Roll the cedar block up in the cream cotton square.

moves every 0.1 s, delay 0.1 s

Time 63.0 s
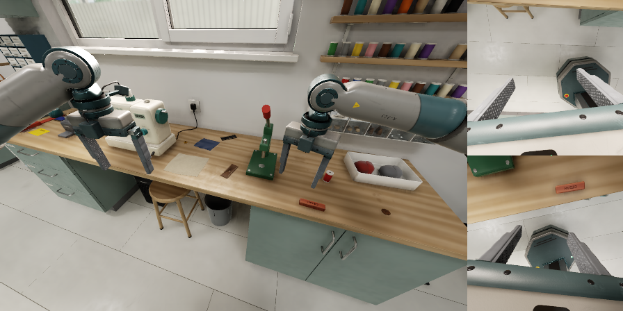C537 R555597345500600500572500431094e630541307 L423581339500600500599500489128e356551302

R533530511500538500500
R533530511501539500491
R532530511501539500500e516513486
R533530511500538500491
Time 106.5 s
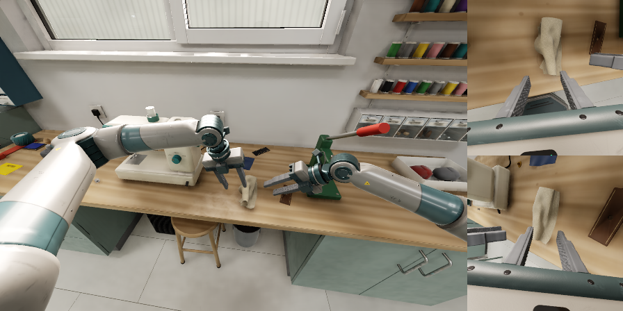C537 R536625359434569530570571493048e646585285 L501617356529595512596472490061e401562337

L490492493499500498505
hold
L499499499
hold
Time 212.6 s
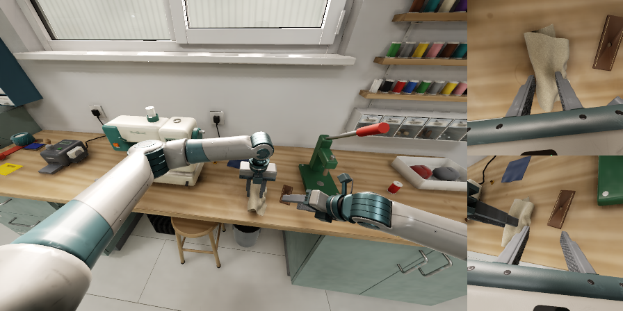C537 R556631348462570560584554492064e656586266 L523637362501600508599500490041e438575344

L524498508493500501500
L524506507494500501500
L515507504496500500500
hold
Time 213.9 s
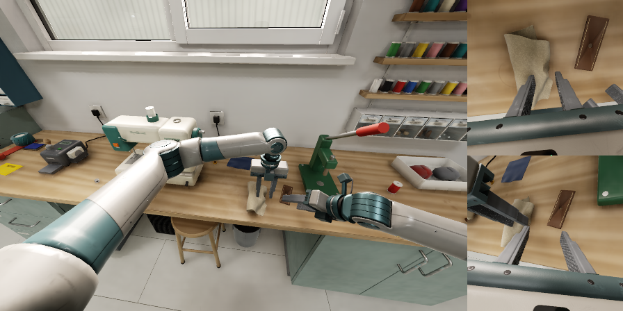C537 R556631348462570560584554492064e656586266 L532637359500600500599500490041e449575343

L499519488500500502500
L500519495e505507498
L500515499
L499511500
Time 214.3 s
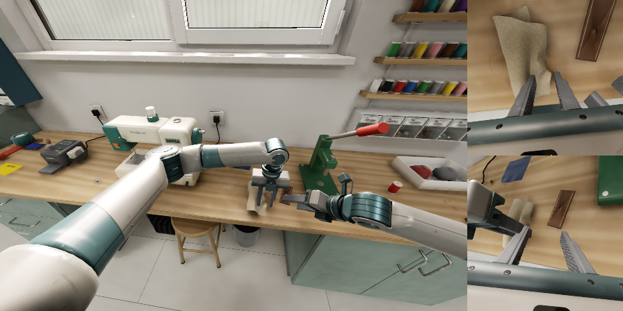C537 R556632348462570560584554492064e656586266 L533643354498600500599502490037e449579343

L498508500
L498505499
L497504499500500499490
L495504500
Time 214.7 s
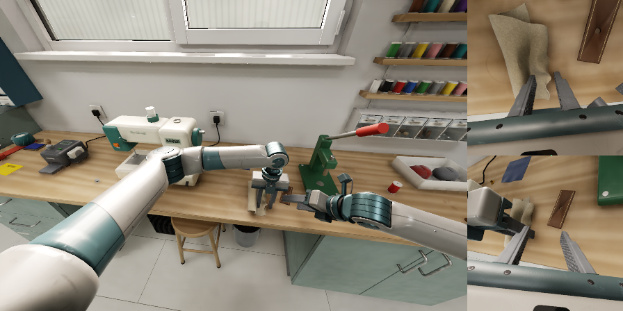C537 R556632349462570560584554492064e656586266 L533646354498600500599502490037e450580343

L494504500500500499490
L493504500
L493504500500500499491
L492504500
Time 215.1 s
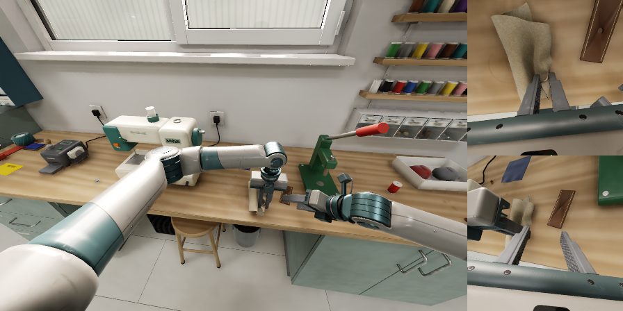C537 R556632349462570560584554492064e656586267 L531646354498600501599502490018e448580343

L492504500500500500494
L492504500500500500494
L492505500
hold
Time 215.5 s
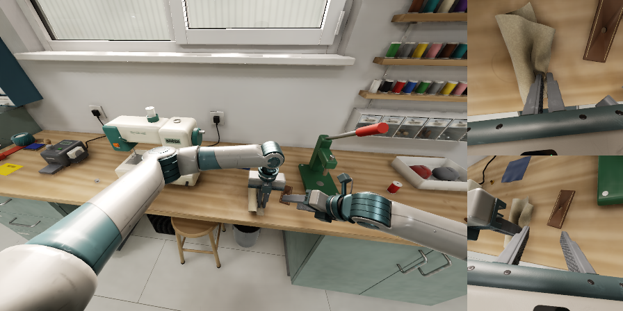C537 R556632349462570560584554492064e656586267 L529646355499600500599501489008e446580343

hold
hold
hold
L497499499500500500500
L497493499500500499500
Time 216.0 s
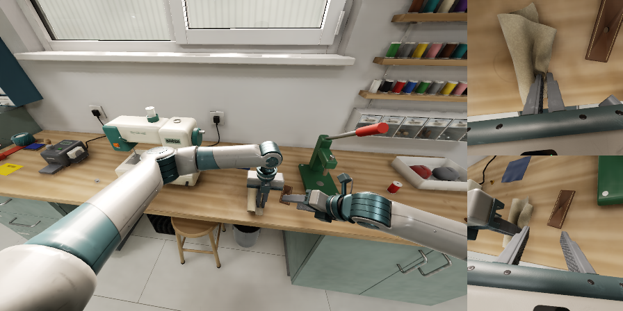C537 R556632349462570560584554492064e656586267 L529646355499600500599501489008e445580343

L497485501500500497500
L497478503500500495500
L495473505501500493495
L490471506503499492500
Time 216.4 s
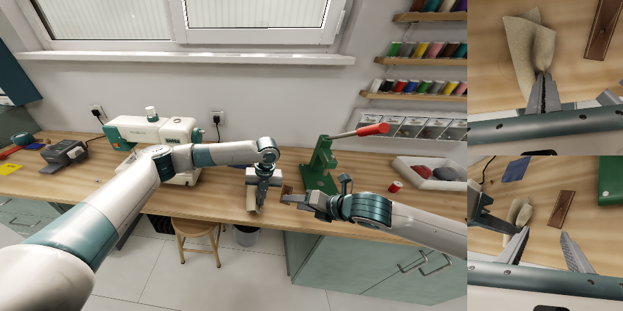C537 R556632348462570560584554492064e656586266 L528641355503600500599497489003e443579343

L485472506504499491500
L481475506504499491500
L485483504503500494500
hold
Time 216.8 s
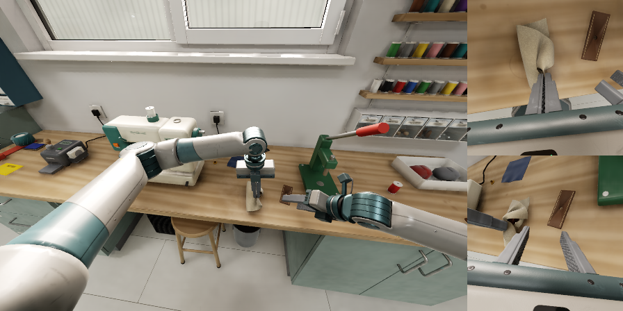C537 R556631348462570560584554492064e656586266 L523632357513599505599487490002e432576343

hold
hold
hold
hold
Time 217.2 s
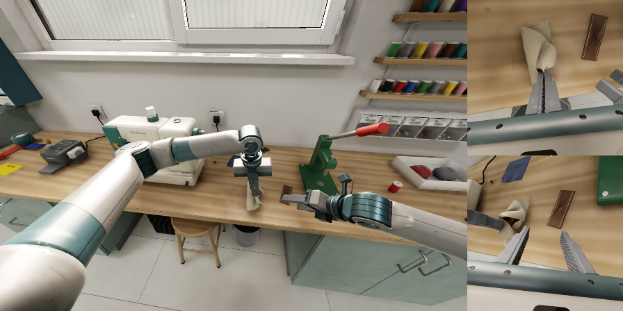C537 R556632348462570560584554492064e656586266 L522631358514599506599486490002e429576343

L492487503501500497500
L485475507502500495500
L477468509502499494500
L472471508502499494500e463488495
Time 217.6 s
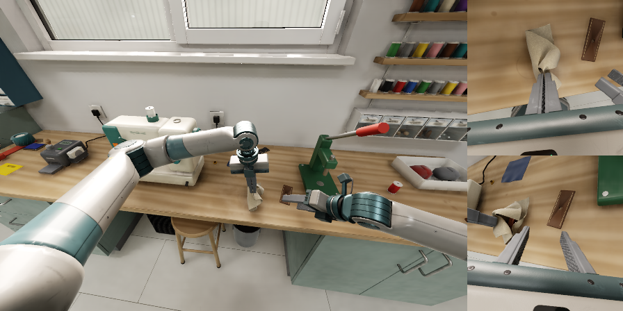C537 R556632348461570560584554492064e656586266 L519626359518598507598483490002e426575343

L466483506502499493500
L461495505503499492500
L458511503504499491500
L459522502505499490500
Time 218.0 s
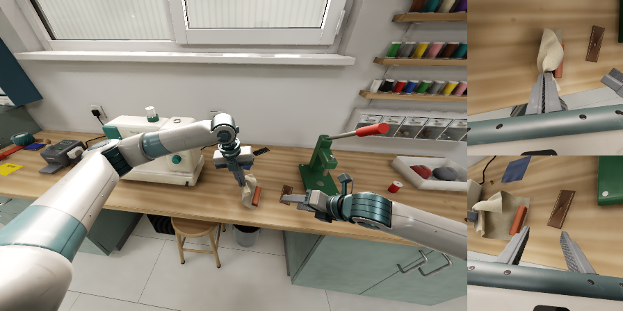C537 R556632348461570560584554492064e656586266 L508621362526596510596475490002e411573340

L462531500505499491500
L467535500505498492500
L473534499505498494500
L479531499504498494500
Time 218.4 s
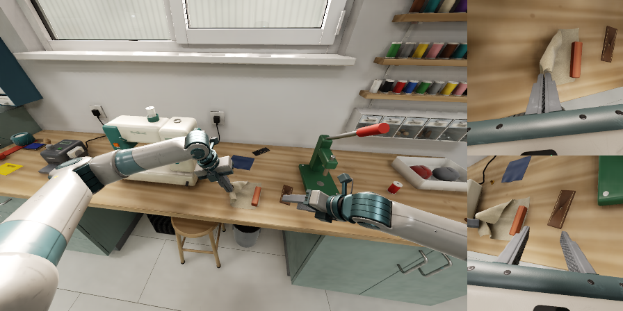C537 R556632348462570560584553492064e656586266 L495631362535592517594466490002e393581330

L487521499503499496500
hold
hold
hold
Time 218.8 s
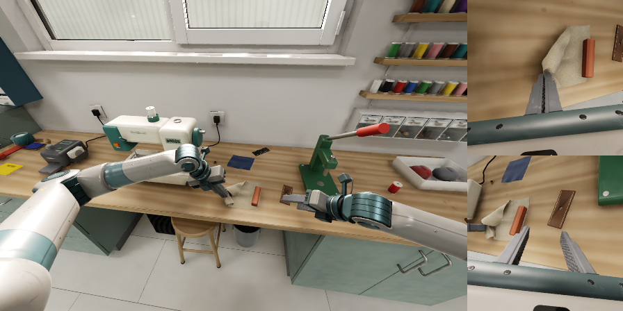C537 R557632349462570560584553492064e656586266 L491638362539590520592462490002e385587323

hold
L492505501501499498500
L486510503502499496500
L481513504502499493500
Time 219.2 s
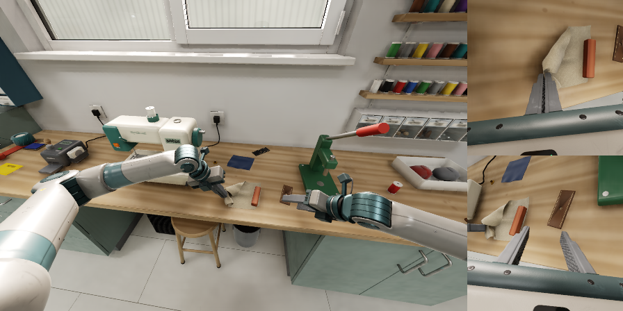C537 R556632349462570560584554492064e656586266 L490639362539590521592462490002e384588323

L482512503502499492500e475506478
L485508503501499493500
L488505502501499495516
hold
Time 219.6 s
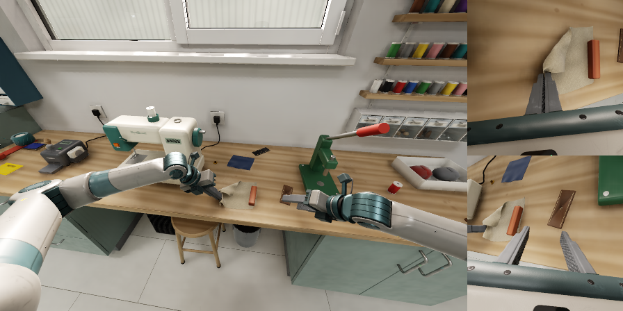C537 R557632349462570560584553492064e656586266 L485643364546586523589455491004e376590315

L497501500
hold
L497500500500500500507
L492497499500500501500
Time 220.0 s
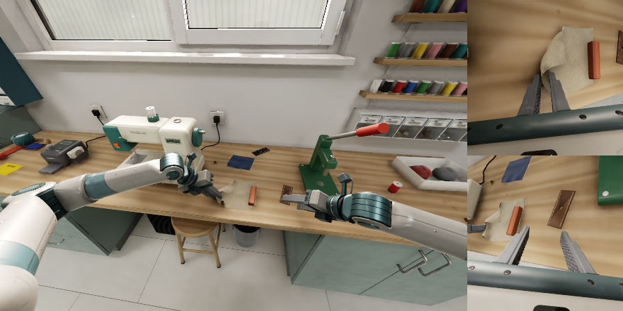C537 R556632349462570560584554492064e656586266 L484643364548584523587452491023e374590314

L484494499501499503503
L483485498503499507500
L488476497504499511493
L500469496502500516494
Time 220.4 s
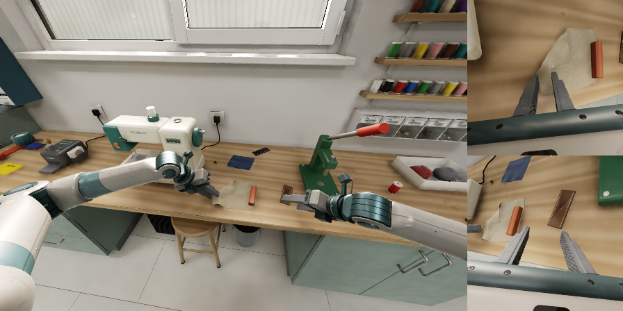C537 R557632349462570560584553492064e656586266 L479640364544586525590457491026e372588312

L509468496500501519500
L510476498499501516500
L506486499
hold
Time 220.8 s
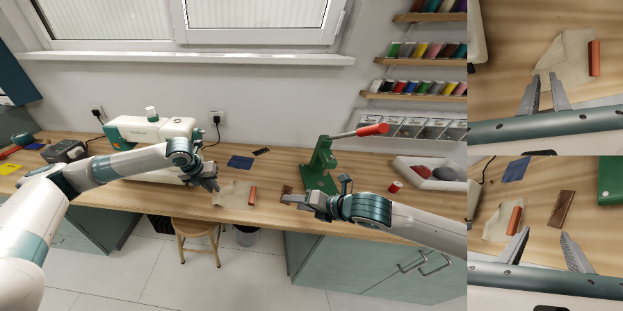C537 R556632349462570560584554492064e656586266 L481631363527593526596474490020e380581322

hold
hold
hold
hold
hold
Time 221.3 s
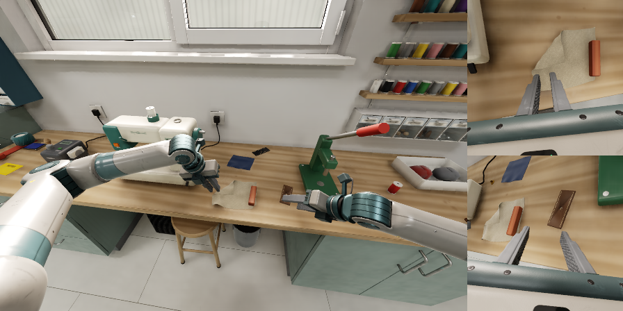C537 R556632349462570560584553492064e656586266 L481630363526593525596476490020e383580324

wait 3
L518505508497500506480
L536510517494501512500
L553515526492502516500e587493545
L555517529492501516500e591492539
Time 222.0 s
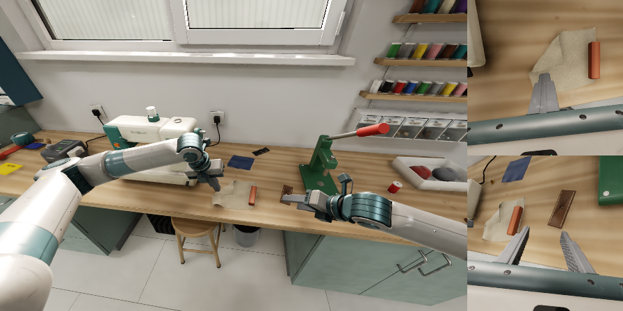C537 R557631349462570560584553492064e657586266 L489633367519596521598483490000e399579334

L547520527495501514500
L536523522497500511500
L521524516
L508520510501500503500
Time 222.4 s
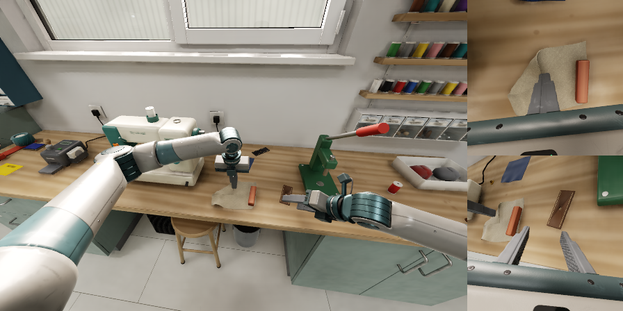C537 R556632348462570560584553491064e656586266 L503639375504599514599497490000e419578340

L494514506
L485506505503500500500
L477501506505500499500
L472499508507500499500
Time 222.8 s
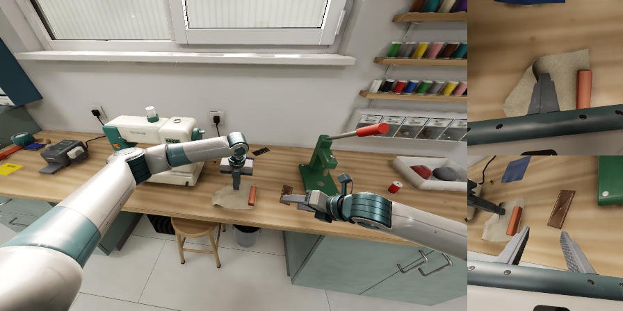C537 R556632348462570560584553492064e656586266 L503645379501599514599500490000e422580341

L470498513510500498500
L469498517511500499500
L470497520511500499500e471497492
L470497521511500499500
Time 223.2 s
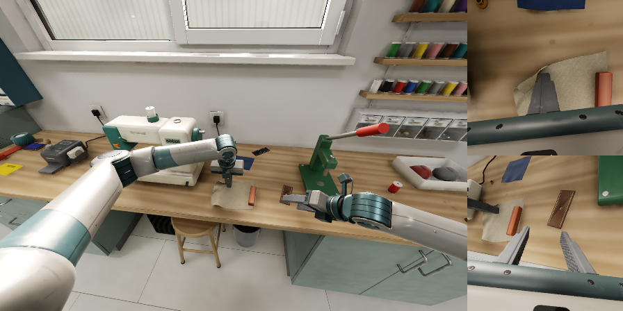C537 R556632348462570560584554492064e656586266 L494645383503597525599500490000e412581338

L472496520511500499500
L474495517510500499500
L481488507
L489480495502500499514
